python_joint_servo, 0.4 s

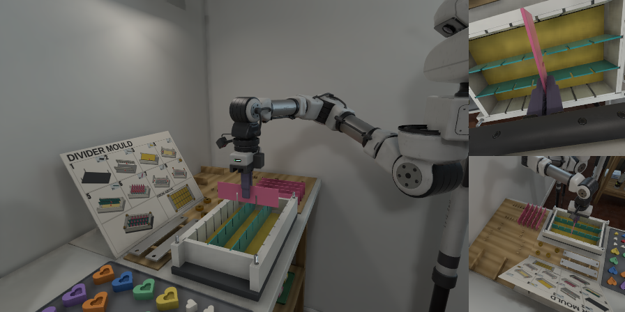R joints 46 110 -79 114 -67 91 70, 652 107 131, 0 0 -100, 0 -100 0, 2. Torso joints 579. Base. Camera 401 711 397, 42 -88 -24, -91 -42 -3
arm.servo_j([0.810, 1.928, -1.384, 1.989, -1.172, 1.590, 1.215])
arm.gripper.move(0.002)
torso.move(0.579)
base.move(0.000, 0.000, 0.000)

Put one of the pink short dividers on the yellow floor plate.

arm.servo_j([0.717, 1.937, -1.415, 1.964, -1.179, 1.563, 1.273])
arm.gripper.move(0.000)
